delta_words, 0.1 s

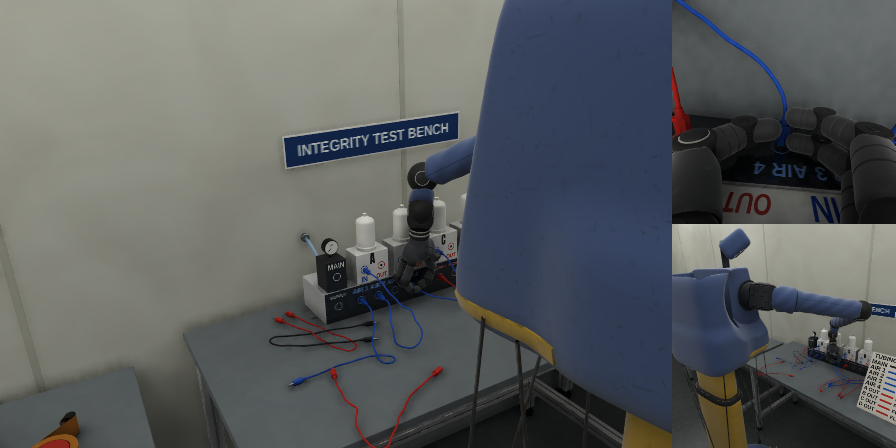R 202 751 1528, -5 100 8, -86 0 -51, 4, tips 0 -14 159, 15 11 159, -15 13 161. Base. Camera 799, -2 32 95, 100 6 0

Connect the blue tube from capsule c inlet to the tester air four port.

R left 4 up 1 away 7 tipaway 0 close 3t500519487i500486492m500482490 B500500500
